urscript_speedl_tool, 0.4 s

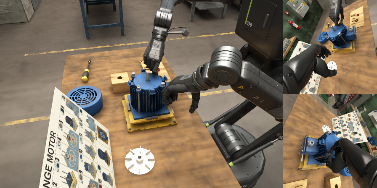R 51 519 775, -12 99 3, -25 0 -97, 2, tips 17 35 105, 18 58 108, 6 45 63, -10 43 56, -22 42 51. L 123 459 502, 0 100 0, 73 0 -69, 59, tips 15 -10 125, 21 -84 126, 4 -84 125, -13 -85 122, -28 -87 109. Base. Camera 702, -1 64 77, 100 1 0

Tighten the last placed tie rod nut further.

speedl(in_tool([0.003, 0.001, 0.000, 0.01, 0.00, 0.13]), a=5) # right
rq_move(255) # right
set_thumb([0.001, 0.011, -0.007]) # right
set_index([0.002, -0.009, -0.008]) # right
set_middle([0.000, 0.000, 0.000]) # right
set_ring([0.000, 0.000, 0.000]) # right
set_little([0.000, 0.000, 0.000]) # right
speedl(in_tool([0.000, 0.000, 0.000, 0.00, 0.00, 0.00]), a=5) # left
rq_move(97) # left
set_thumb([0.000, 0.000, 0.000]) # left
set_index([0.000, 0.000, 0.000]) # left
set_middle([0.000, 0.000, 0.000]) # left
set_ring([0.000, 0.000, 0.000]) # left
set_little([0.000, 0.000, 0.000]) # left
set_base([0.000, 0.000, 0.000])
